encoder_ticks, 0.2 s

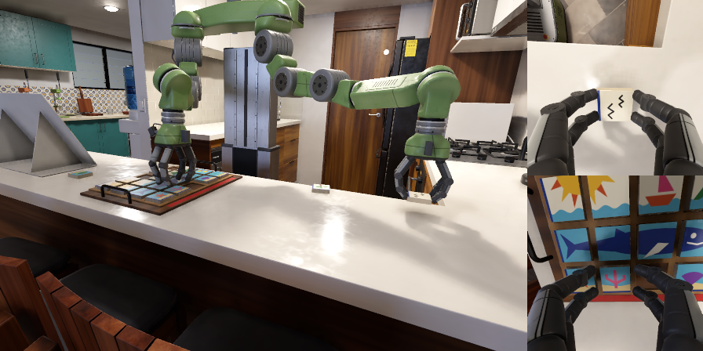R joints -35 28 41 33 136 122 -5, 550 129 1009, 6 0 -100, -100 4 -6, 53, tips 19 -34 147, 18 34 146, -18 34 146, -18 -34 147. L joints 63 42 31 22 141 116 -11, 349 732 1008, 0 1 -100, -2 100 1, 46, tips 18 31 146, 18 -31 146, -18 -31 146, -18 31 146. Torso joints 823. Base. Camera 1120 675 1225, -87 -42 -26, -44 90 2
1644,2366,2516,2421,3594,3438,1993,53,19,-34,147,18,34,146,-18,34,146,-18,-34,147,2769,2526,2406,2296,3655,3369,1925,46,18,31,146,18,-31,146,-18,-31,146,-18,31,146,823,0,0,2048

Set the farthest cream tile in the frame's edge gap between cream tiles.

1688,2315,2564,2443,3572,3498,2006,53,19,-34,147,18,34,146,-18,34,146,-18,-34,146,2746,2407,2529,2336,3613,3442,1906,31,18,15,142,18,-8,139,-18,-8,139,-18,8,139,823,0,0,2048
